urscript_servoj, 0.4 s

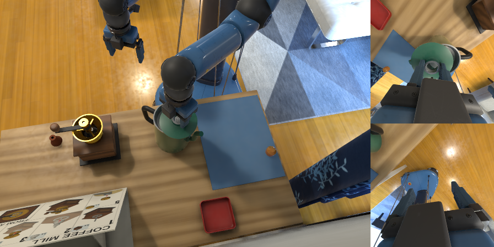R joints 6 -11 121 0 -110 -5, 358 -243 968, 0 0 -100, 0 -100 0, 94. L joints -24 30 77 0 -107 -3, 560 3 1015, 0 0 -100, -46 -89 0, 39. Torso joints 817. Base. Camera 897 102 1739, -41 -9 -91, -28 96 2
servoj([0.0982, -0.1921, 2.1124, -0.0004, -1.9175, -0.0942]) # right
rq_move(0) # right
servoj([-0.4181, 0.5162, 1.3414, -0.0005, -1.8626, -0.0565]) # left
rq_move(149) # left
set_torso([0.817])
set_base([0.000, 0.000, 0.0000])

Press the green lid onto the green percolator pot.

servoj([0.0962, -0.1916, 2.1120, -0.0009, -1.9177, -0.0925]) # right
servoj([-0.4745, 0.5006, 1.3355, 0.0003, -1.8409, 0.0001]) # left
rq_move(175) # left
set_base([0.000, 0.000, 0.0001])
